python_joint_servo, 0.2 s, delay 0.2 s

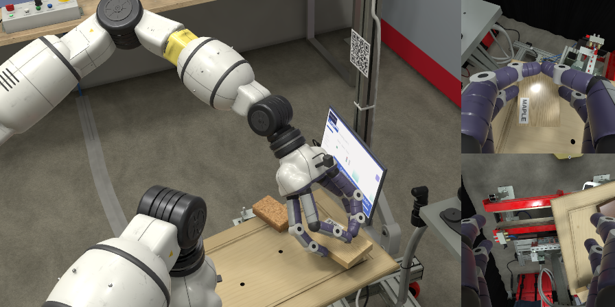R joints 109 22 -92 91 108 -95 -40, 675 -80 194, 0 0 -100, -35 94 0, 202, tips 29 -117 235, 29 116 235, -29 116 235, -29 -116 235. L joints -61 140 47 86 129 -26 71, 961 290 113, 53 -47 -70, -67 -75 -1, 0, tips 29 16 227, 29 -7 224, -29 -53 234, -29 56 234. Torso joints 581. Camera 900 -724 1180, -15 77 -62, 99 13 -8
right.servo_j([1.902, 0.376, -1.601, 1.589, 1.881, -1.655, -0.704])
right.gripper.move(0.202)
right.move_thumb(0.029, -0.117, 0.235)
right.move_index(0.029, 0.116, 0.235)
right.move_middle(-0.029, 0.116, 0.235)
right.move_ring(-0.029, -0.116, 0.235)
left.servo_j([-1.066, 2.441, 0.818, 1.500, 2.251, -0.446, 1.234])
left.gripper.move(0.000)
left.move_thumb(0.029, 0.016, 0.227)
left.move_index(0.029, -0.007, 0.224)
left.move_middle(-0.029, -0.053, 0.234)
left.move_ring(-0.029, 0.056, 0.234)
torso.move(0.581)

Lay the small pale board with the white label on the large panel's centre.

left.servo_j([-1.067, 2.440, 0.824, 1.497, 2.256, -0.458, 1.227])
left.gripper.move(0.050)
left.move_thumb(0.029, 0.038, 0.234)
left.move_index(0.029, -0.037, 0.235)
left.move_middle(-0.029, -0.027, 0.233)
left.move_ring(-0.029, 0.025, 0.234)
